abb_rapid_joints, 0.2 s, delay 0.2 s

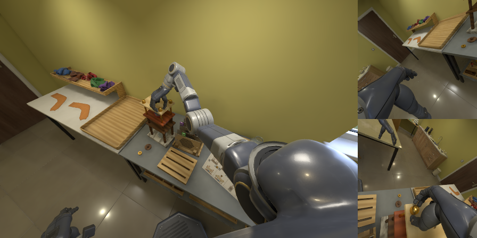R joints 8 74 0 29 38 -101 -84, 646 -172 390, 0 0 -100, 11 99 0, 29, tips 15 24 124, 24 69 126, 7 69 125, -10 40 66, -22 39 60. L joints 69 -40 -16 134 22 -62 -48, 296 295 255, 12 4 -99, -95 -28 -13, 96, tips 15 12 123, 21 -106 124, 4 -106 125, -13 -107 122, -28 -104 102. Torso joints 758. Base. Head -26 46. Camera 106 -36 861, 63 -30 -72, -44 -90 0
T_ROB_R: MoveAbsJ [7.6,73.6,0.3,28.6,37.6,-100.6,-83.7], vmax, fine, tool0;
T_ROB_R: g_MoveTo 29.3;
T_ROB_R: Set_thumb [14.5,24.5,124.4];
T_ROB_R: Set_index [23.7,68.7,125.6];
T_ROB_R: Set_middle [6.7,68.7,125.4];
T_ROB_R: Set_ring [-10.1,40.3,66.0];
T_ROB_R: Set_little [-21.5,38.8,59.7];
T_ROB_L: MoveAbsJ [69.3,-40.4,-15.8,134.0,21.5,-62.2,-48.1], vmax, fine, tool0;
T_ROB_L: g_MoveTo 96.0;
T_ROB_L: Set_thumb [15.1,12.1,123.1];
T_ROB_L: Set_index [21.1,-105.7,124.2];
T_ROB_L: Set_middle [4.0,-106.2,125.3];
T_ROB_L: Set_ring [-12.5,-106.9,121.6];
T_ROB_L: Set_little [-28.1,-104.4,102.2];
Set_torso [758.1];
Set_base [0.0,0.0,0.0];
Set_head [-25.8,45.7];

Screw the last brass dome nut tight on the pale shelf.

T_ROB_R: MoveAbsJ [7.2,66.9,1.6,41.9,35.4,-98.6,-70.0], vmax, fine, tool0;
T_ROB_R: g_MoveTo 18.4;
T_ROB_R: Set_thumb [15.0,28.7,124.5];
T_ROB_R: Set_index [23.7,63.8,125.6];
T_ROB_R: Set_middle [6.7,63.9,125.4];
T_ROB_R: Set_little [-21.6,38.8,59.5];
T_ROB_L: MoveAbsJ [69.3,-40.4,-15.8,134.0,21.6,-62.2,-48.1], vmax, fine, tool0;
T_ROB_L: Set_thumb [15.0,12.0,123.1];
